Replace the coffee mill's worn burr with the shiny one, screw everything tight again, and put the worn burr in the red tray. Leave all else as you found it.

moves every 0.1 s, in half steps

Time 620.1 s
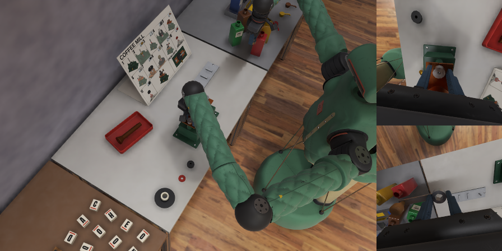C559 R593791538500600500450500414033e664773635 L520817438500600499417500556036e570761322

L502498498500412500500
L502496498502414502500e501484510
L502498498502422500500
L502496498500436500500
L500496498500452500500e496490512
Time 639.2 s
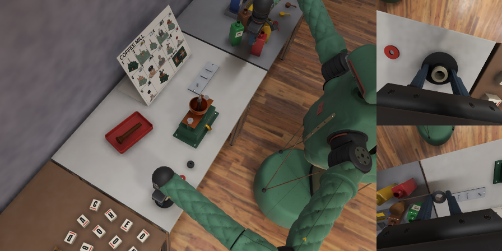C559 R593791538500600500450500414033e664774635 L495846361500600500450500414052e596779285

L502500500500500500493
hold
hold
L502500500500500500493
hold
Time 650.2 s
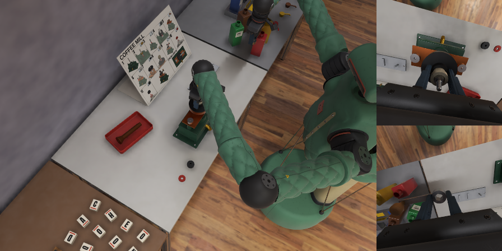C559 R593791538500600500450500414033e664773635 L529804454500600500450500414039e571744334

hold
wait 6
L502510498500500500514
L502510498500500500511
hold
hold
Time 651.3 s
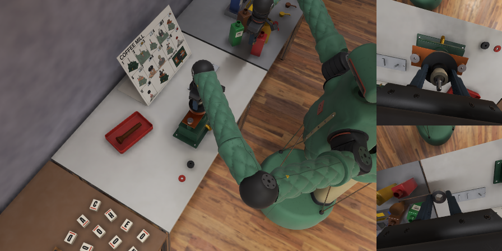C559 R593791538500600500450500414033e664773635 L529804454500600500450500414051e571744334

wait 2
L502508498
L502504498
L502500498
L502492498
L502482498
L504474499
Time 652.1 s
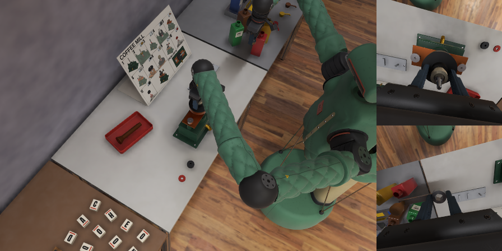C559 R593791538500600500450500414033e664773635 L529802454500600500450500414050e572744334

L504474497
L502480496
L500484498
hold
hold
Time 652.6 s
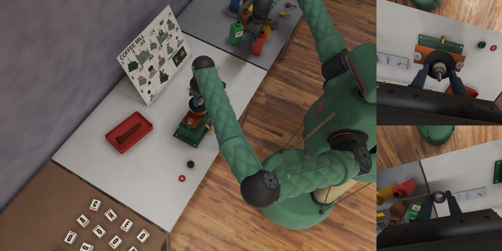C559 R593791538500600500450500414033e664773635 L529798454500600500450500414050e572742334

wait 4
L502496498
hold
L502496498500500500503
L502486496
L502470496e501490510
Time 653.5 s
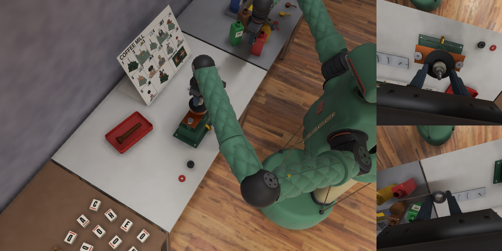C559 R593791538500600500450500414033e664773635 L529796454500600500450500414053e572742334

L502450496500500500495
L502434496
L493438479
L477452457e510496485
L468476435
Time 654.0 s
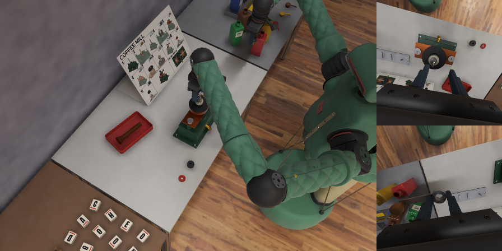C559 R593791538500600500450500414033e664773635 L526783448500600500450500414048e576737333

L465496429
L469516425e507528461
L477526427
L487532428
L491536428e512532453
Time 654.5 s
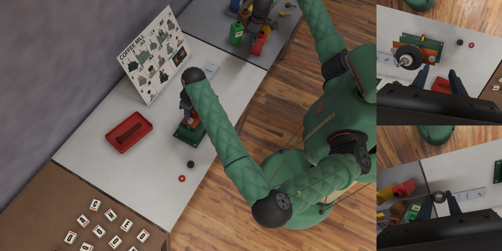C559 R593791538500600500450500414033e664774635 L519789429500600500450500414048e580744320

L493540429
L493542427
L491542428
L491540428e517534458
L493538429
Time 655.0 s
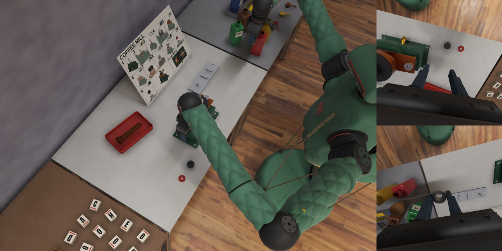C559 R593791538500600500450500414033e664774635 L517800412500600500450500414048e586752306

L493538429
L493540429e517532462
L493540431
L493540431
L493544429
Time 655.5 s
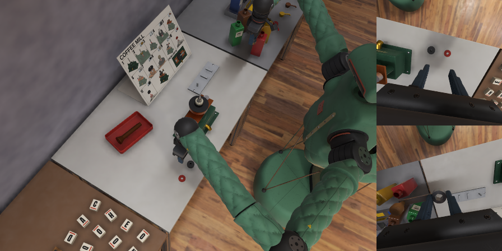C559 R593791538500600500450500414033e664773635 L514812391501600500450500414048e592761294

L493552443e515532474
L497564459
L499572476
L499576492e490528499
L500576500
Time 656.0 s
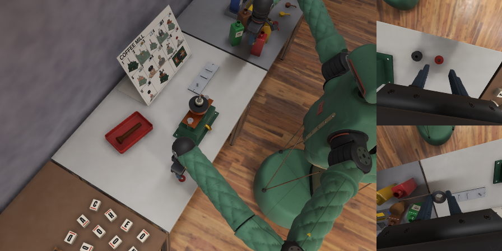C559 R593791538500600500450500414033e664774635 L513831384501600500450500414048e595770288

L502568500
L502558498
L502540498e489512505
L502522500
hold
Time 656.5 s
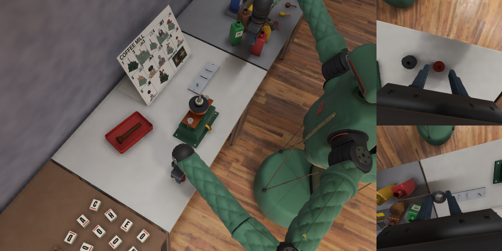C559 R593791538500600500450500414033e664773635 L513843384501600500450500414048e594774288

hold
L502496498
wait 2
L502496500
L504496502
hold
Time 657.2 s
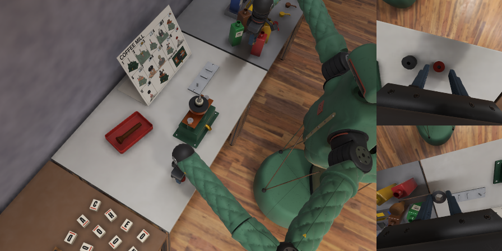C559 R593791538500600500450500414033e664773635 L513843384500600500450500414048e594774288

hold
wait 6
R495494491
R486492480
R476490469
R471490460
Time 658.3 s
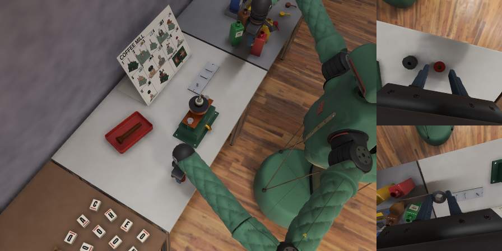C559 R590790534500600500450500414033e659771633 L513843384500600500450500414048e594774288

R465488455
R464488453
R462486451e438478468 L502496500
R464486453
R464486453
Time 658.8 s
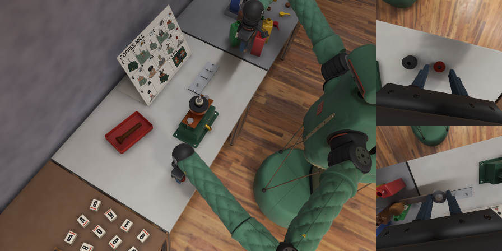C559 R580788522501600500450500414033e644765625 L513843384501600500450500414048e594775288

R462488451
R464488451e442482462
R464488453 Le491496507
R464488453
R464490453
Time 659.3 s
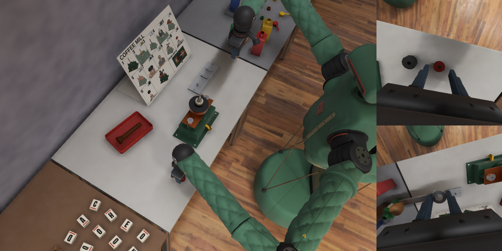C559 R570786510501600500450501414033e630759615 L513843384500600500450500414048e594774288

R461490455
R463488455
R464488453
R462486453e452488453
R461486455
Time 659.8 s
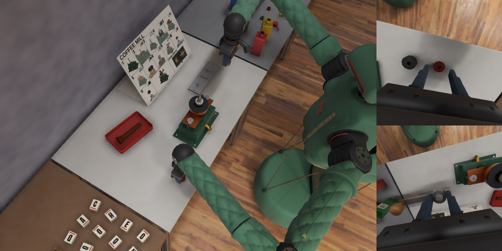C559 R559784497501600500450501414033e617755604 L513843384500600500450500414048e594774288

R463486455
R461488455
R463488455e458490452
R464486453
R464486451
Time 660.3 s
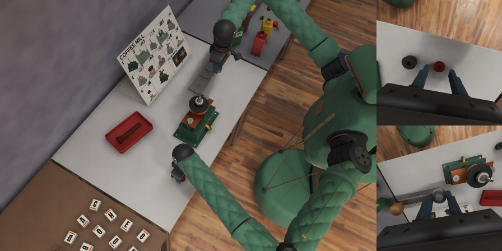C559 R547781483501600500450500414033e606751591 L513843384500600500450500414048e594774288

R466492451
R468494452
R470494450e462496447
R472494450
R470494448
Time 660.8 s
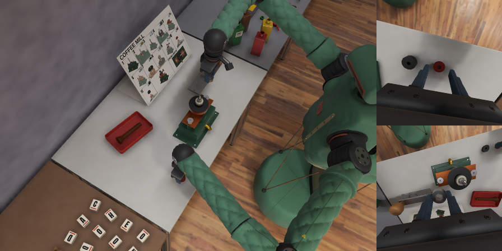C559 R538780469501600500450500414033e597749578 L513843384500600500450500414048e594774288

R470496448
R471498446
R472502450e467502443
R479516461
R489530476
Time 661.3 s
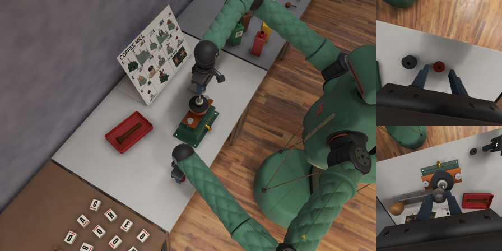C559 R530781455501600500450501414033e589748565 L513843384500600500450500414048e594774288

R497534490
R502524498
R504512501
hold
hold
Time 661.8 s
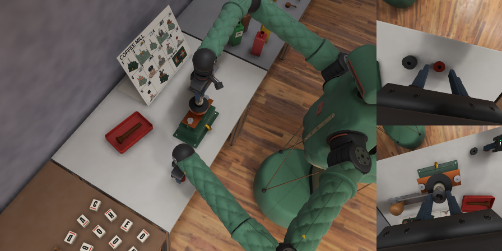C559 R529788453500600500450500414033e587751564 L513843384500600500450500414048e594774288

hold
R502496502
hold
R501496504
R503496508
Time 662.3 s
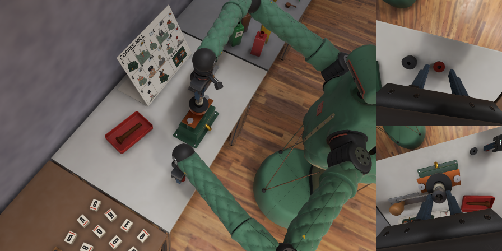C559 R529788453500600500450500414033e587751564 L513843384500600500450500414048e594774288

hold
hold
hold
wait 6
R504498502
R502502500
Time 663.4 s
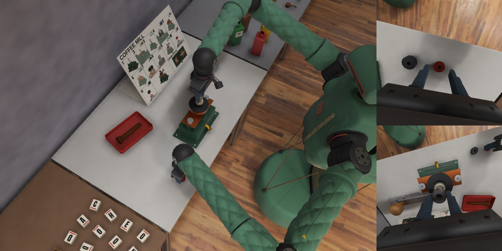C559 R529788454500600500450500414033e588752565 L513843384500600500450500414048e594774288

R502504500
R502504500
R504504501
R504502501
R502502502
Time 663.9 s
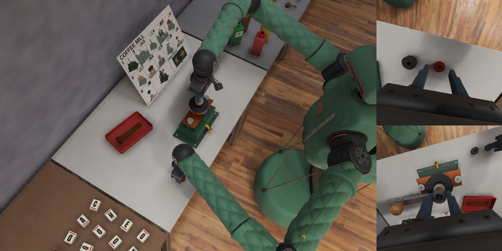C559 R529790454500600500450500414033e587753565 L513843384500600500450500414048e594774288

R502502502
hold
R504498501
hold
hold
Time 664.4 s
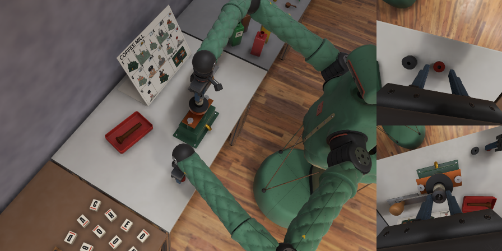C559 R529791453500600500450500414033e587753565 L513843384500600500450500414048e594774288

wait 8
R502498502
R502500502
R504502502
R504502502
R502504502
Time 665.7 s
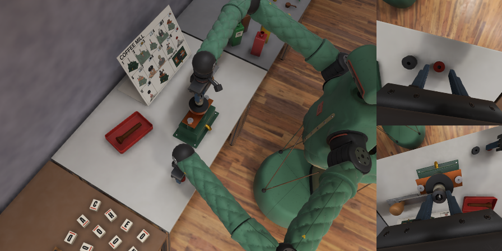C559 R529792454500600500450500414033e587754565 L513843384500600500450500414048e594774288

R502504502
hold
R502502502
R502504502
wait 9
R502502502
hold
R502500502
Re497502494
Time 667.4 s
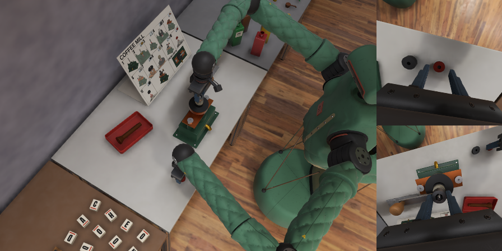C559 R529792454500600500450500414033e587754565 L513843384500600500450500414048e594774288

R504500502
hold
R506500503
hold
hold
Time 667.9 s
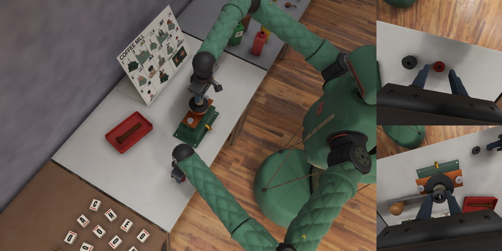C559 R529793454500600500450500414033e587753565 L513843384500600500450500414048e594774288

R504498502
hold
hold
R502498502
hold
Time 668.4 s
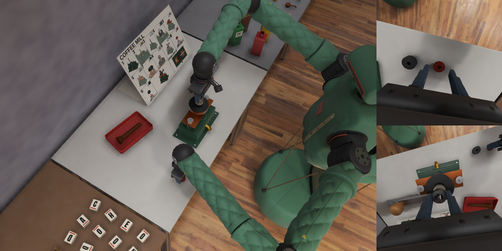C559 R529793454500600500450500414033e587753565 L513843384500600500450500414048e594774288

hold
R504496501
hold
hold
hold
hold
hold
R504496501
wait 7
R504498502
R504500501
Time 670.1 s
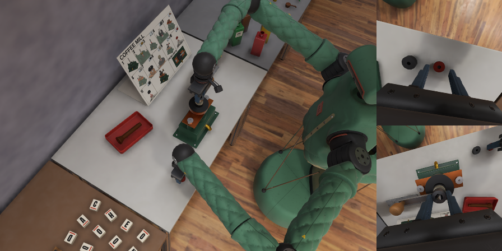C559 R529793454500600500450500414033e587753565 L513843384500600500450500414048e594774288

R504502501
R504504501
R504506501
R504506501
R504504501
